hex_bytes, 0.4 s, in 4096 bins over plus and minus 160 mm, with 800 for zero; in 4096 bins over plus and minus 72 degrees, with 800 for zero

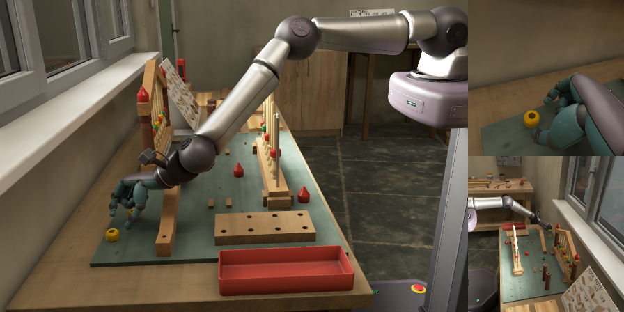R -269 447 819, -46 85 -26, -71 -18 68, 28, tips 15 17 124, 15 76 126, 7 44 75, -10 40 66, -21 38 59. Base. Camera 510, -1 35 94, 100 3 0

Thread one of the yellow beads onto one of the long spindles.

7F681A97C800800800B5D800800800800800800800800800800800800800800800800800800
